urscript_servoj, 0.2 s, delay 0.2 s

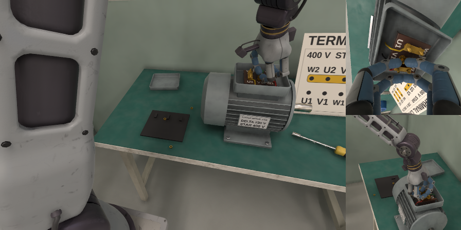R joints 35 20 102 4 38 -61, 813 -344 231, 30 -17 -94, 88 42 21, 4, tips 18 -10 131, 18 10 131, -18 6 129, -18 -6 129. Torso joints 305. Base. Camera 275 -215 535, 70 23 -68, 25 -96 -7
servoj([0.6182, 0.3452, 1.7825, 0.0629, 0.6641, -1.0733])
rq_move(246)
set_thumb([0.018, -0.010, 0.131])
set_index([0.018, 0.010, 0.131])
set_middle([-0.018, 0.006, 0.129])
set_ring([-0.018, -0.006, 0.129])
set_torso([0.305])
set_base([0.000, 0.000, 0.0000])

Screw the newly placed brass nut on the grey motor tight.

servoj([0.5782, 0.3419, 1.7919, -0.1174, 0.6619, -0.6054])
rq_move(255)
set_thumb([0.018, -0.006, 0.129])
set_index([0.018, 0.004, 0.128])
set_middle([-0.018, 0.003, 0.127])
set_ring([-0.018, -0.003, 0.127])
set_base([0.000, 0.000, 0.0001])
